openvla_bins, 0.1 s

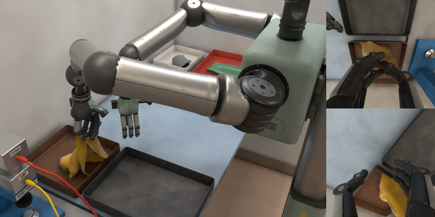R -130 75 1299, 0 83 56, 23 55 -80, 60, tips 0 -40 145, 23 38 146, 0 38 146, -23 38 147. L -262 89 1174, -1 83 56, -52 48 -71, 0, tips 0 9 145, 23 1 145, 0 -8 147, -23 4 144. Base. Camera 933, 0 -83 -56

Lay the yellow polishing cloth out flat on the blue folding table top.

129 127 128 128 128 128 122 128 128 128 128 128 128 128 128 128 128 128 128 129 127 128 128 128 128 0 128 128 128 128 128 128 128 128 128 128 128 128 128 128 128
